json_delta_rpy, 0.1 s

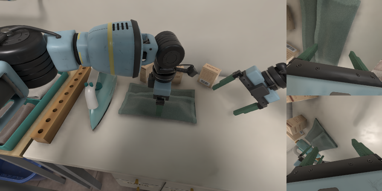R 553 -232 907, 2 58 -81, -43 -73 -53, 108. L 530 0 889, 4 0 -100, -100 0 -4, 102. Base. Head 9 49. Camera 200 12 1283, 65 10 -75, 15 -99 0

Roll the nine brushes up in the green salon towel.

{"right": {"position": {"x": 1.0, "y": 0.1, "z": -2.1}, "rotation": {"roll": 1.6, "pitch": -1.7, "yaw": 2.6}}, "left": {"position": {"x": -0.4, "y": -0.8, "z": -4.2}}}
